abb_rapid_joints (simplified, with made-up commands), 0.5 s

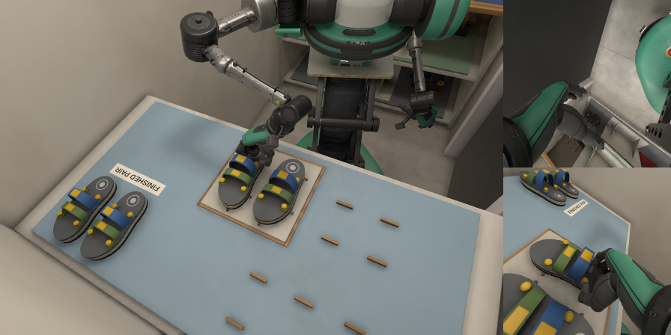R joints 107 47 -106 110 73 -111 168, 481 -253 897, 19 -2 -98, -23 -97 -3, 9, tips 18 30 107, 18 64 108, 6 44 72, -10 40 64, -21 39 58. L joints -50 -2 4 134 -19 -101 43, 12 275 653, -77 -19 -61, -25 -78 57, 96, tips 15 12 123, 21 -106 124, 4 -106 125, -13 -107 122, -28 -104 102. Torso joints 214. Base. Camera 968 -100 1596, -55 -19 -81, -18 98 -10
T_ROB_R: MoveAbsJ [107.3,46.9,-106.1,109.8,73.4,-110.6,167.8], v10, fine, tool0;
T_ROB_R: g_MoveTo 9.2;
T_ROB_R: Set_thumb [17.6,29.7,107.2];
T_ROB_R: Set_index [18.1,64.1,107.6];
T_ROB_R: Set_middle [6.3,43.9,72.3];
T_ROB_R: Set_ring [-9.7,40.3,64.3];
T_ROB_R: Set_little [-21.0,38.8,57.9];
T_ROB_L: MoveAbsJ [-50.4,-2.3,4.4,134.0,-18.6,-101.0,42.6], v10, fine, tool0;
T_ROB_L: g_MoveTo 96.0;
T_ROB_L: Set_thumb [15.1,12.0,123.1];
T_ROB_L: Set_index [21.1,-105.7,124.2];
T_ROB_L: Set_middle [4.0,-106.2,125.3];
T_ROB_L: Set_ring [-12.5,-106.9,121.5];
T_ROB_L: Set_little [-28.1,-104.4,102.2];
Set_torso [213.9];
Set_base [0.0,0.0,0.0];

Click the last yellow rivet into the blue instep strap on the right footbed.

T_ROB_R: MoveAbsJ [106.7,46.7,-106.3,109.6,72.9,-110.2,167.9], v10, fine, tool0;
T_ROB_R: g_MoveTo 11.1;
T_ROB_R: Set_thumb [17.6,27.9,105.9];
T_ROB_R: Set_index [17.9,65.1,107.6];
T_ROB_R: Set_middle [6.4,43.6,74.0];
T_ROB_R: Set_ring [-9.8,40.3,66.1];
T_ROB_R: Set_little [-20.8,39.0,59.2];
T_ROB_L: MoveAbsJ [-50.4,-2.3,4.4,133.9,-18.6,-101.0,42.6], v10, fine, tool0;
Set_base [-0.1,0.1,0.0];
